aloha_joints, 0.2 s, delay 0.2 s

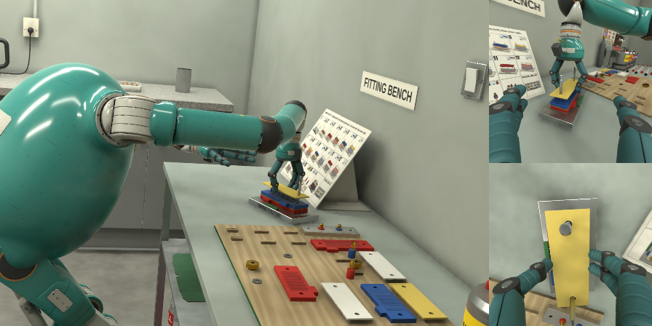R joints 105 43 -62 64 83 -95 39, 636 -129 79, 0 1 -100, 100 8 0, 51, tips 0 -34 146, 12 34 147, -12 34 147. L joints 71 65 -59 109 14 7 145, 559 19 129, 42 -90 -8, -91 -42 0, 126, tips 0 75 145, 12 -74 147, -12 -74 147. Torso joints 374. Base. Camera -479 -1547 583, 54 80 -24, 84 -53 11
[1.246, 1.137, -1.028, 1.906, 0.244, 0.121, 2.523, 1.00, 0.000, 0.075, 0.145, 0.012, -0.074, 0.147, -0.012, -0.074, 0.147, 1.840, 0.742, -1.090, 1.123, 1.444, -1.654, 0.685, 0.41, 0.000, -0.034, 0.146, 0.012, 0.034, 0.147, -0.012, 0.034, 0.147, 0.374, 0.000, 0.000, 0.000]

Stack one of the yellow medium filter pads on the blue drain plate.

[1.246, 1.137, -1.028, 1.906, 0.244, 0.121, 2.523, 1.00, 0.000, 0.075, 0.145, 0.012, -0.074, 0.147, -0.012, -0.074, 0.147, 1.824, 0.740, -1.092, 1.125, 1.435, -1.639, 0.684, 0.29, 0.000, -0.023, 0.144, 0.012, 0.024, 0.145, -0.012, 0.025, 0.145, 0.374, 0.000, 0.000, 0.000]
